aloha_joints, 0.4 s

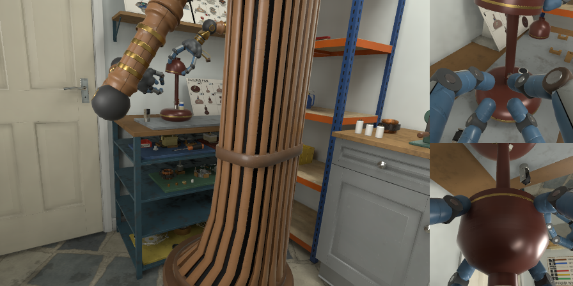R joints 69 92 -94 137 73 -51 -20, 590 -153 1175, 40 45 -80, -16 89 43, 108, tips 0 -63 178, 65 0 179, 0 65 179, -63 0 178. L joints 87 32 -106 125 79 -52 91, 562 0 1067, 31 -90 -29, -60 -42 68, 29, tips 0 24 179, 25 0 179, 0 -24 179, -24 0 179. Torso joints 442. Base. Camera -639 834 1123, 66 -71 -24, -73 -69 6
[1.518, 0.558, -1.853, 2.174, 1.373, -0.901, 1.587, 0.15, 0.000, 0.024, 0.179, 0.025, 0.000, 0.179, 0.000, -0.024, 0.179, -0.024, 0.000, 0.179, 1.209, 1.607, -1.641, 2.388, 1.282, -0.889, -0.355, 0.55, 0.000, -0.063, 0.178, 0.065, 0.000, 0.179, 0.000, 0.065, 0.179, -0.063, 0.000, 0.178, 0.442, 0.000, 0.000, 0.000]

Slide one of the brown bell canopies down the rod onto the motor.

[1.519, 0.558, -1.854, 2.174, 1.374, -0.901, 1.585, 0.15, 0.000, 0.024, 0.178, 0.026, 0.000, 0.178, 0.000, -0.024, 0.178, -0.024, 0.000, 0.179, 1.215, 1.565, -1.683, 2.397, 1.197, -0.880, -0.333, 0.48, 0.000, -0.054, 0.177, 0.053, 0.000, 0.177, 0.001, 0.053, 0.177, -0.052, 0.000, 0.177, 0.442, 0.000, 0.000, 0.000]
